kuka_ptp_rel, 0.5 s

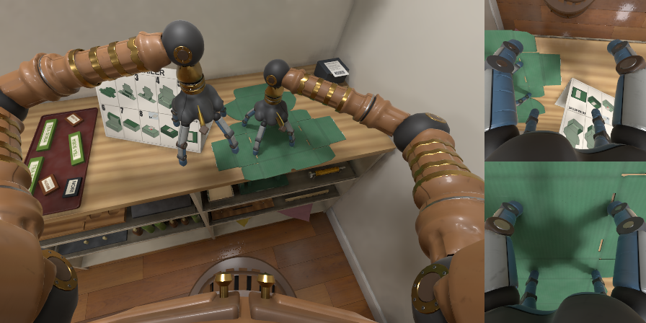R joints 34 69 -89 96 69 -93 -1, 688 -93 18, 0 0 -100, 47 88 0, 195, tips 0 -110 179, 110 0 179, 0 110 179, -110 0 179. L joints 45 83 -82 127 89 -100 54, 528 127 192, 0 0 -100, -88 47 0, 195, tips 0 110 179, 110 0 179, 0 -110 179, -110 0 179. Torso joints 324. Base. Head 1 57. Camera 106 2 705, 54 1 -84, 2 -100 0

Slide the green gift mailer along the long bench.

R: PTP_REL {A1 -0.33, A2 -1.33, A3 -0.62, A4 4.55, A5 -1.15, A6 -1.28, A7 4.72}
R: GRIP(183.6)
R: SET_thumb({thumb_x 0.0, thumb_y 1.8, thumb_z 0.1})
R: SET_ring({ring_x 1.0, ring_y 0.3, ring_z 0.1})
